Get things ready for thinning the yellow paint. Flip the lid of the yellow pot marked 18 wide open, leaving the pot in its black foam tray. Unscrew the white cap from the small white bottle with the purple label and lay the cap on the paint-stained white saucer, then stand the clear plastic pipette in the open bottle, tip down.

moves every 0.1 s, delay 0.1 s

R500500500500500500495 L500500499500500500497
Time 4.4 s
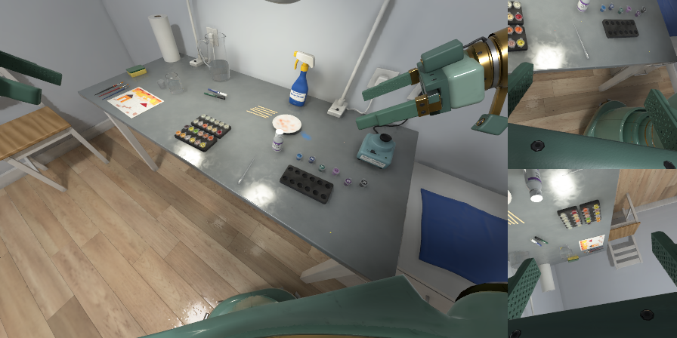C554 R552549318431566531453491412110e637546257 L424535308570564530554479418110e370546240

R502501505499501502500 L501502501
R506502513499504505489 L502506504500499500493
R510506524498507509500 L505514509500498500500
R511510534496509512489 L508522512500496500490
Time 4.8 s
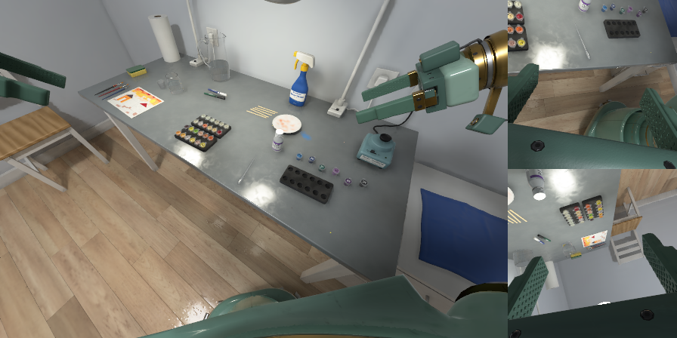C554 R554550322429563532450488414094e636548257 L425537309570564531555479419100e370547240

R509514539495509513500 L509528516500495500500
R507516540495509513485 L509530518500495500493
R502520539494509513500e493513514 L509531517500495501500
R495523539493509512487e486529522 L509529516500496501492
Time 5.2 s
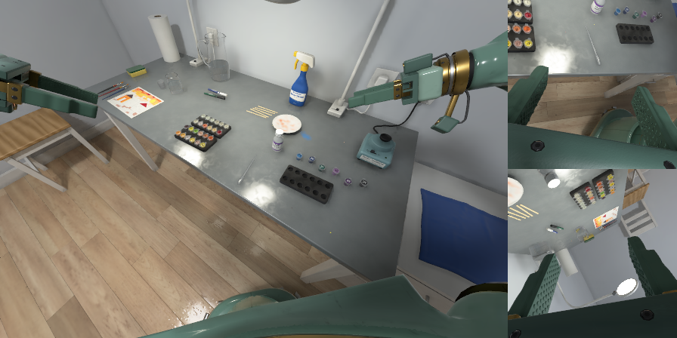C554 R558556338423552537444471423068e636550258 L428548316568565535560479423083e371552241

R486525538493507511500 L509528516500496500500
R477525533494505509487 L509527516499495500492
R469523526494504507500 L508528516499495500500
R462522521494502505489 L508528516500495500492
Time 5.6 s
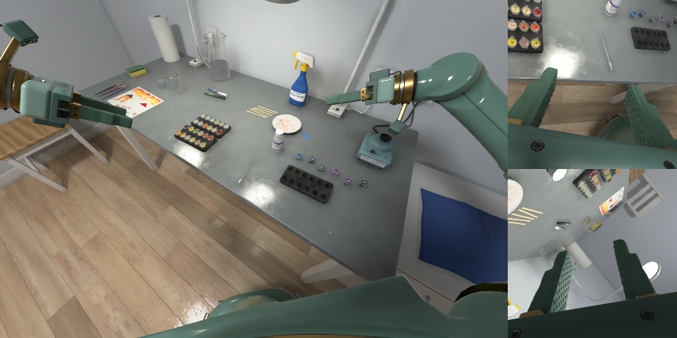C554 R551567353419544539443455432042e628563269 L432561323565566538565478427067e374558243

R458520516495500503500 L508527516500496500500
R456517511497500501489 L509527515500496501491
R453514507498499499500 L509528516500495501500
R450513503498497498490 L509530516500495501492
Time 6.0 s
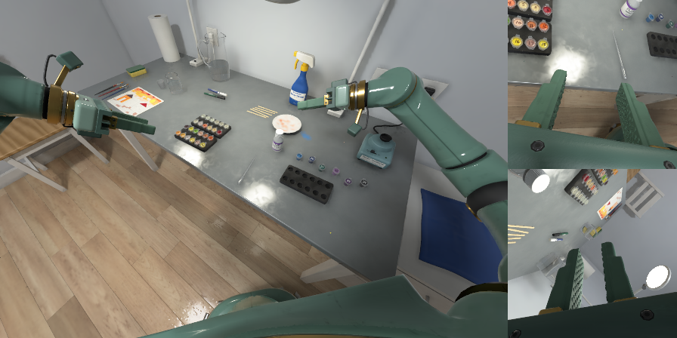C554 R533576359417543536444448435020e616572280 L436573330562566542569478431050e377564246

R448513500499496496500 L509531517500495502500
R449512498500496495491 L509529516500496502492
R449512496502496494500 L509526515501496502500
R448514495503495493500 L508526515501496502493
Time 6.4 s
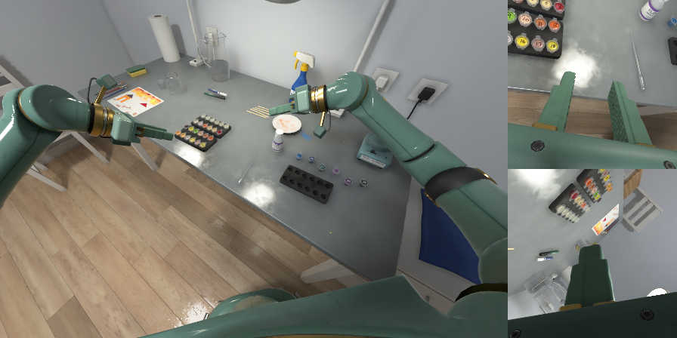C554 R512581360418549531445450433000e604576290 L439585337558567545574479435034e381569249

R447516496504494492500 L508527516501496503500
R451517497505494491500 L508527516501496504500
R453520499507494491500 L508526516501496504500
R454524501509494490500 L507525515501497504500
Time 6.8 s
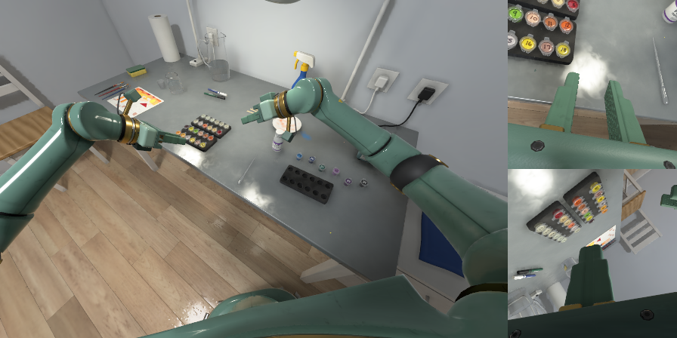C554 R491589359422556527446461425000e589576298 L443597344553569549578484439027e386574253

R456528504510494489500 L507526516501497506500
R461529507511494489500 L508528517502497507503e518512510
R465531511512494489500 L508527517503497508500
R468533514513494488500 L507525516503497508496
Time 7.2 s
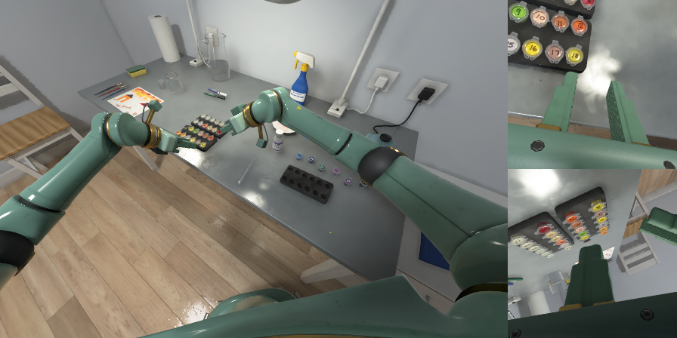C554 R473601361428564528449481416000e572576303 L446609352545572552581491442030e393578257

R473528513512495490500 L505518512503498507500
R482520510509497493500 L503511507502498505500
R492509506505499496500 L500504503
R497503502
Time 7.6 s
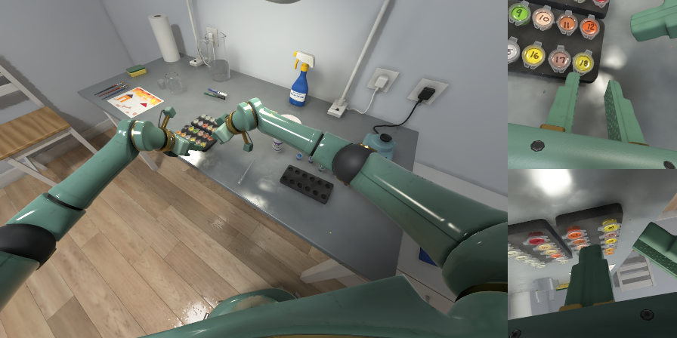C554 R463612366435568533454499411000e558575304 L447616356537574556583500445027e398581261

hold
hold
hold
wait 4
R495506502 L499506499
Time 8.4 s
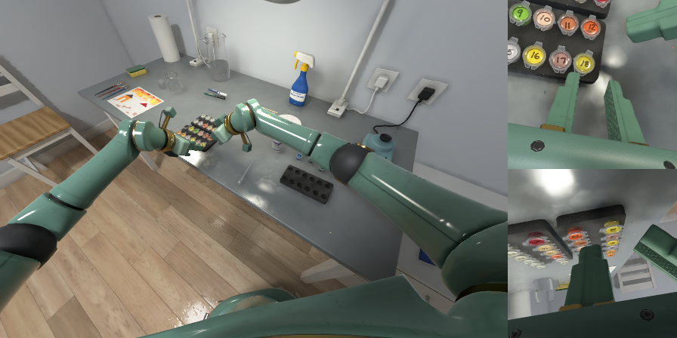C554 R463613367435568534453500411000e556575304 L447616357537574556583500445027e398581261

R490512505 L497513499
R487514505500499500500 L496516499500501500500
R489513505 L497514500
R492512503 L500511501
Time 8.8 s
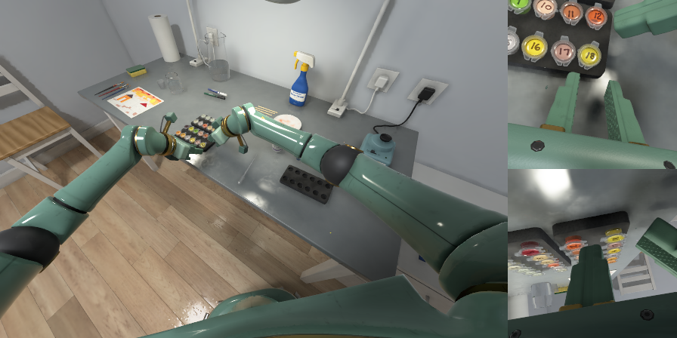C554 R459617368435568533454500411000e551575303 L446621356537574556583500444027e399582260

R495511501 L502507501
R498510501 L503503502
R500509500 L503501503
L504500503
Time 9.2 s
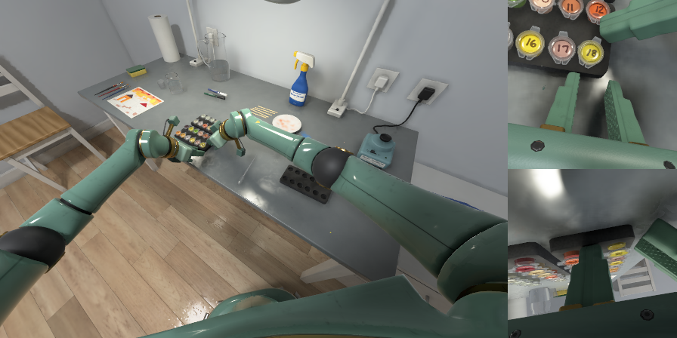C554 R457622370435568533454500411000e545576302 L447624357537574556583500444027e401584260

L504499503
L503499503
L502497503
L502497502
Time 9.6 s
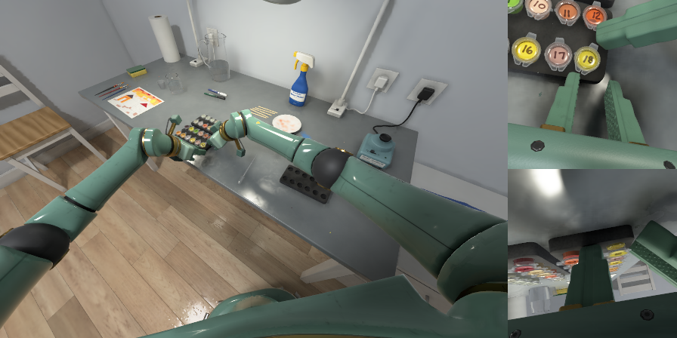C554 R457622370434568534454500411000e545576302 L448624359537574556583500444027e402584262

R501505500 L501497501
L501496501
L501495501
L501495501
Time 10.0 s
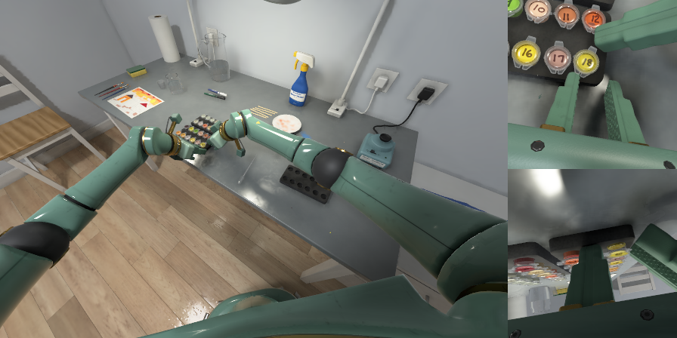C554 R457622370434567534454500411000e545576302 L448623359537575555583500444027e402583262

L501495502
L501496501
hold
L500500500
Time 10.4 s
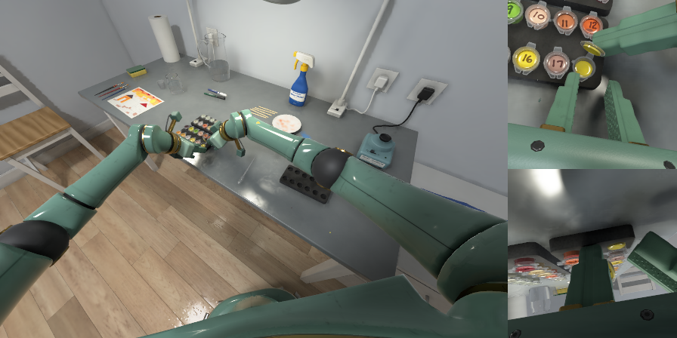C554 R457622370434567534454500411000e545576302 L449621359537574556583500444027e402583263

hold
hold
hold
hold
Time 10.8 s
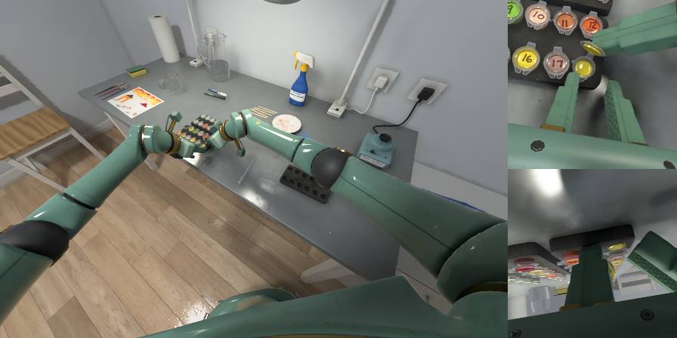C554 R457622370434567534454500411000e545576302 L449622359537574556583500444027e402583263

L499500501
hold
L500500500
hold
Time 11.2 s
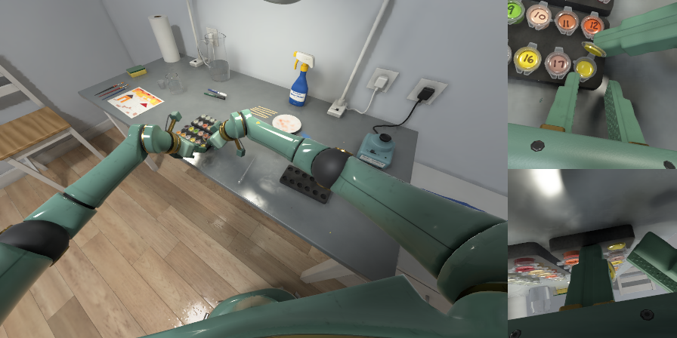C554 R457622370434567534454500411000e545576302 L448622360537574556583500444027e402583263

hold
R505499498 L501497501
R510493497 L503493502
R517482499 L506491503
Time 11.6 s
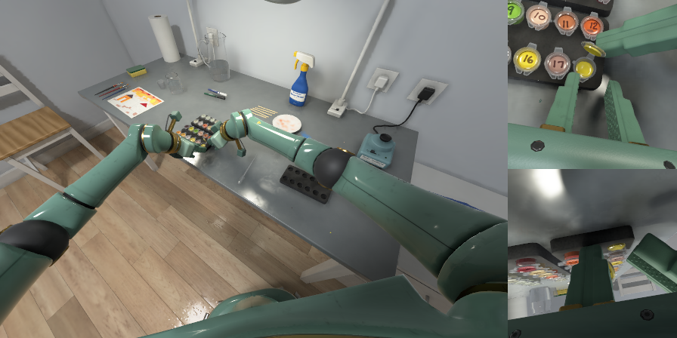C554 R458621369435568534454500411000e546576302 L449621359537574556583500444027e402582263

R522474500499502500500e527497505 L508491503
R524475500497504500500 L510492505
R523479501496507499514 L513493507
R521481501494510498508 L515496509
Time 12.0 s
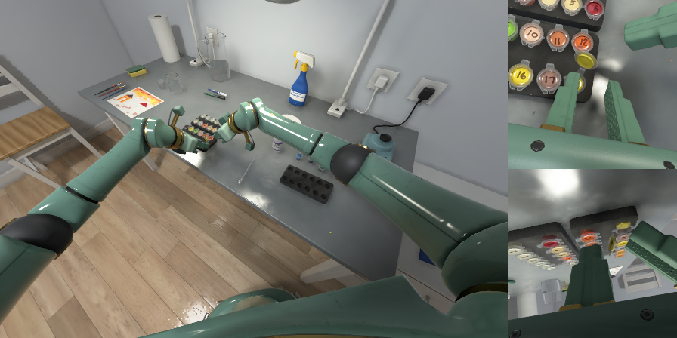C554 R467612369437569535450498413000e557575304 L452617362537574556583500444027e403581265

R519483500492513498500 L516499511
R519483500491515498500 L516501512
R519485500490516497509 L515501512
R519486500490517497500 L511500508
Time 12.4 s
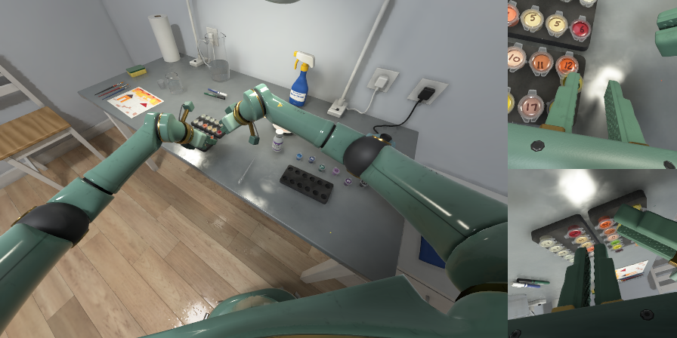C554 R475605369446575538434490425006e563571306 L459618366537574555583500444027e409580270

R518486499490517497505 L506498504
R518486499490517497500e505481507 L502491500
R518486499491516497504e505479507 L501483498501500500503
R518487499491516497500e504481506 L506478494502501499500
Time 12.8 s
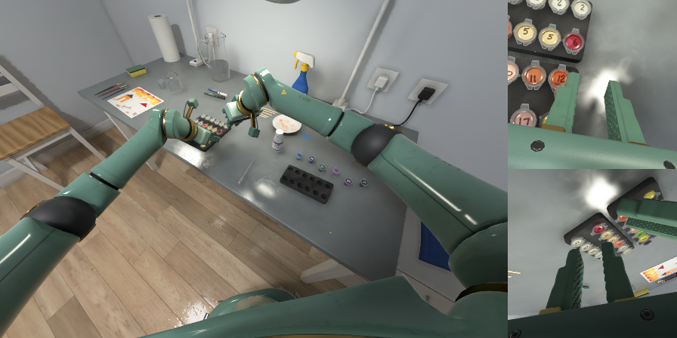C554 R483599370458582539417484446024e565565309 L461615368537574556583500444028e413579272

R518490498491516497504e503482505 L513478490503502497505
R520494498490516497500e504485504 L519481489503503496500
R522495498490516497505 L523483488504504496506
R523499498490516497500 L527487487505504496500
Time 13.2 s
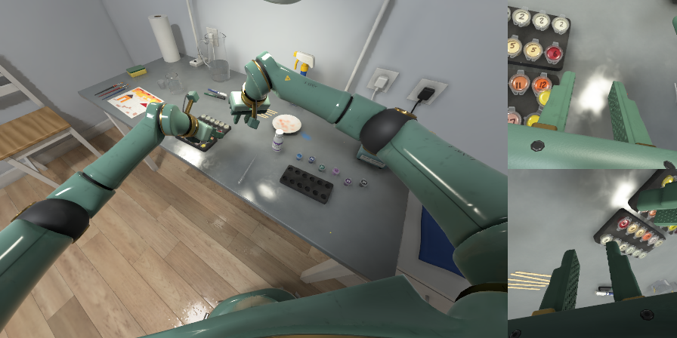C554 R491596369471589536407481470033e567558311 L467607365542570557581499442041e410578272

R523499498490517497504e506485503 L530490487505504495505
R524501498490517497500e507485502 L533494487505505495500
R525501498490517497504 L535497488506505495506
R525501497490517497500 L536500489506505495500
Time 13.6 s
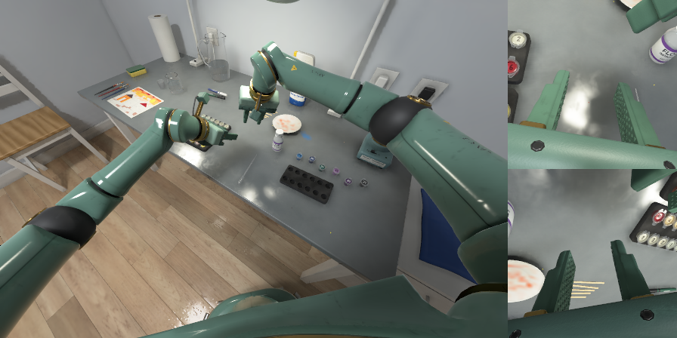C554 R501596368482594529402483496041e570553312 L480603359550563559577499436052e412582270

R524501497490517497505 L536502489505505495505
R524501497490517497500 L536502489505504495500
R523501497490517498504 L536502489506504495506
R523500497491516498500 L535503491506504495500
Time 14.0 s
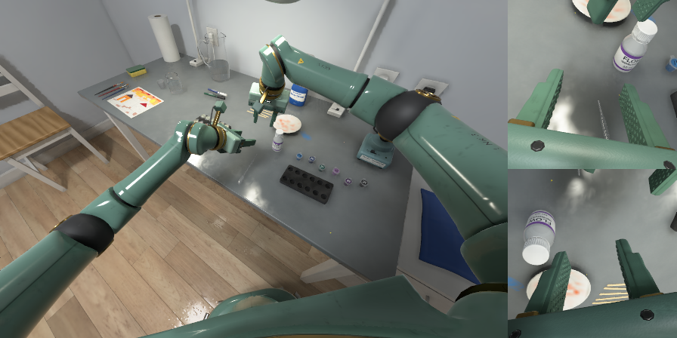C554 R511597367492598518403488523050e572550312 L495604355558554561573499432063e418587268

R522500497491515497504 L533505493506505495506
R521501497491516497500 L530508496505505495500
R520501497491516497500 L526510500505504495500
R517500497493512498500 L519510504504503496500
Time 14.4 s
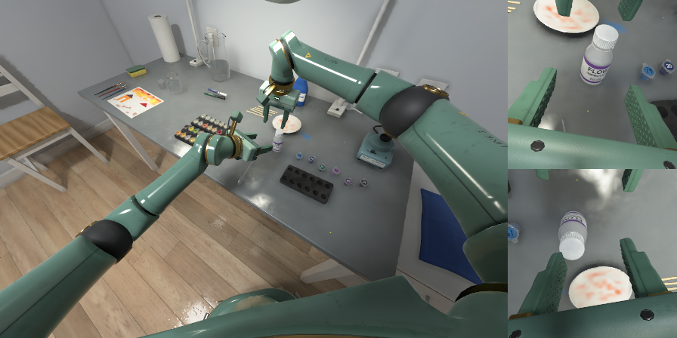C554 R520597366498600506412495546054e573548312 L509607354566545561568499427069e426592267

R513499497495508499500 L512508505503502498500
R507499498497505499500 L505505503502501499500
R502499499499502499505 L502502501501500499505
hold
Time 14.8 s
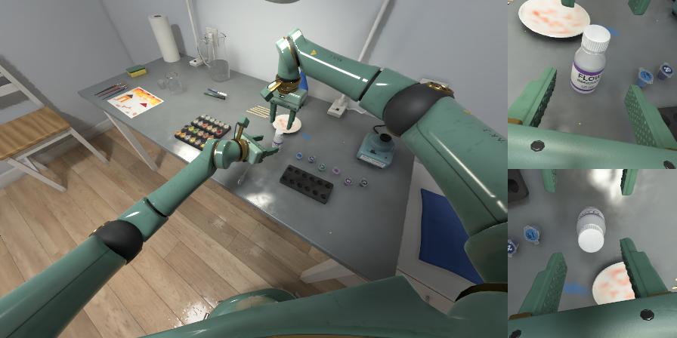C554 R525597366500600500417500556054e574547312 L513610355568541561566500425070e431593267

L500499499500500500497
R500500500500500500497
hold
hold
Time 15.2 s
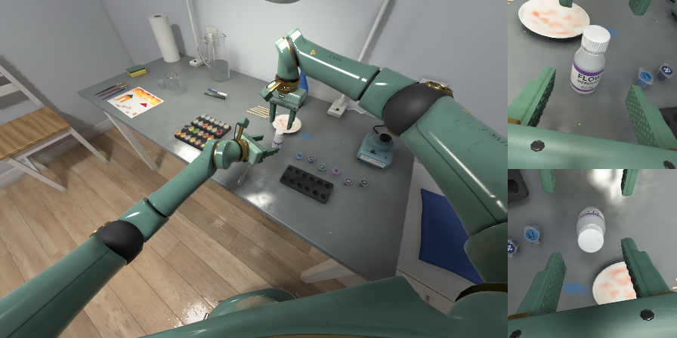C554 R525597366500600500417500556056e573547312 L513610355568540561566500425071e431594267

hold
hold
hold
R500499499 L500499499
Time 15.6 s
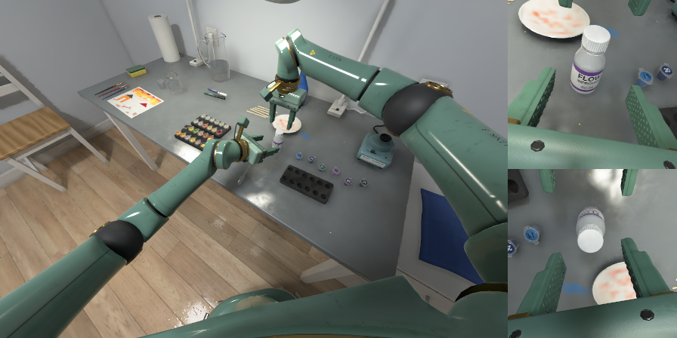C554 R525597366500600500417500556056e573547313 L513610355568540561566500425071e431594267

hold
hold
R500499499500513500494 L505504504500500500503
R500499499500528500500 L509509509501500499494
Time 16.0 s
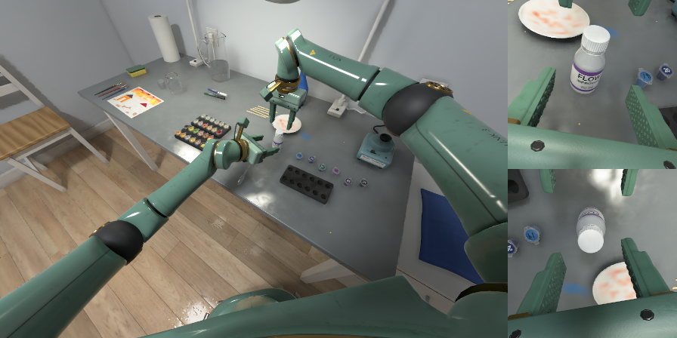C554 R525597366500600500418500558056e573547313 L513610355568540561566500425071e431594267

R501500500500538500500 L513513513502500499494
R500500500500543500500 L515514514502500498494
R500499499500545500500e500500500 L515513514
R500499499500546500500 L514511513
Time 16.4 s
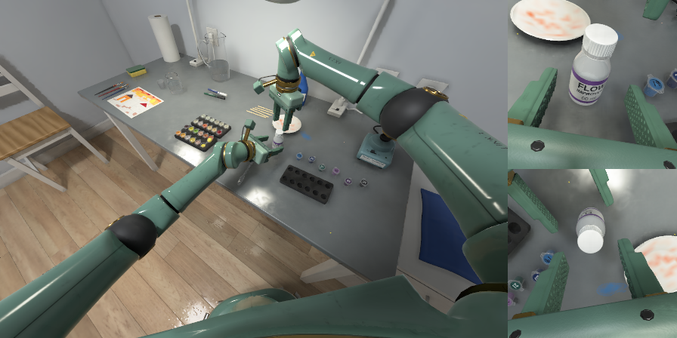C554 R525597366500600500463500593050e573549312 L519616361570538561566500425062e438592269

R500499499500546500503e500498501 L513508512500499500494
R500500499499546500500 L512507510
R500499500500546500496e501498500 L507504506500500501497
R500500499500545500500 L502501502500500501494
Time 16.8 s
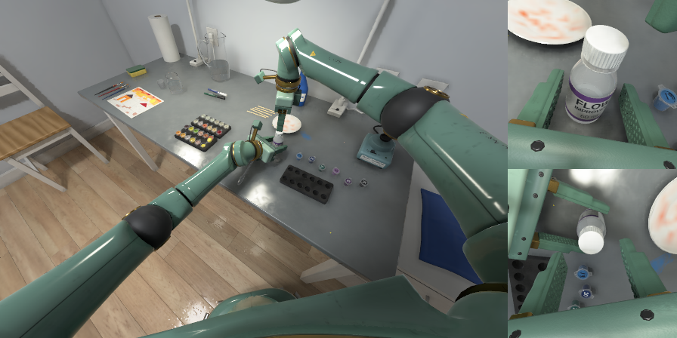C554 R525597365500600500528500596049e573548312 L524620366569538562567500425053e447588273

R500499499500540500500 L500500500500500500494
R500501499499533500496 L500500499500500500494
R500507499500520500500 L500499500500500500494
R500515498 L499499499500500500494
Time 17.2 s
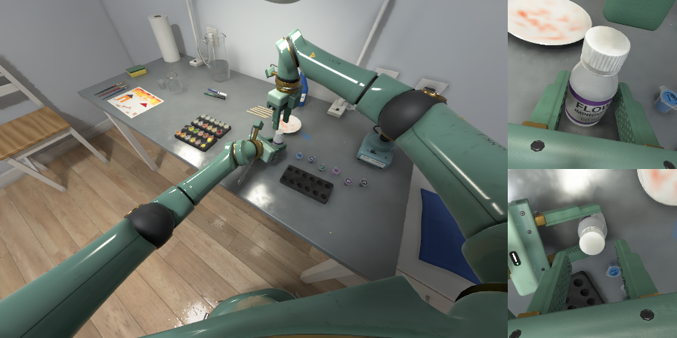C554 R525598366500600500574500567044e573550312 L525620366569538561566500425041e448587273

R500516498500501500500 L500499499500500500494
R500514498 L500499499500500500494
R500512499
R500510499501500500503
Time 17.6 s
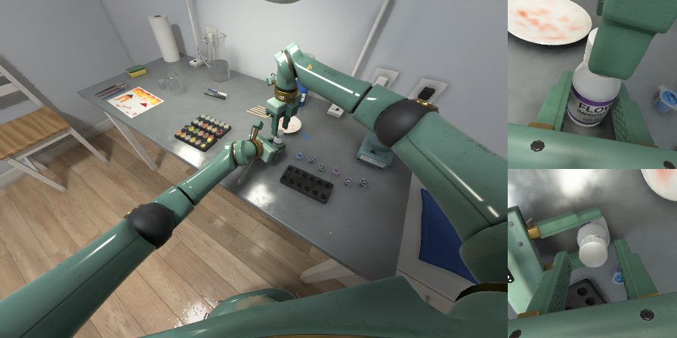C554 R525604365500600500576500565044e573554311 L525620366569538561566500425037e448587273

R500506499
R500502499500500500496
R500499500 L500499500
hold
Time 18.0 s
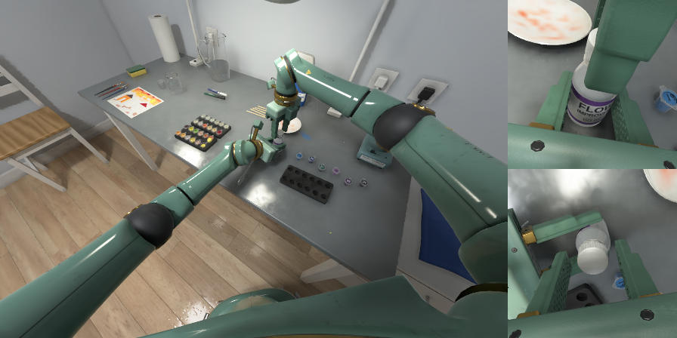C554 R525607365500600500576500565043e573555311 L525620366569538561566500425037e448587273

hold
R500499499500500500494
hold
R500499499500500500494
